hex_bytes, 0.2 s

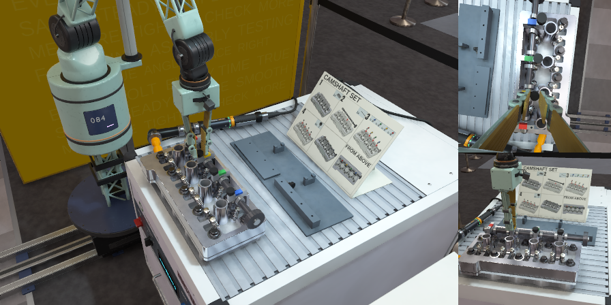R -98 797 1007, 0 100 0, -89 0 -45, 25. Camera 995, 0 63 78, 100 0 0

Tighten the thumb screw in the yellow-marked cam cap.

80080180E7FC7FFBDCFF5
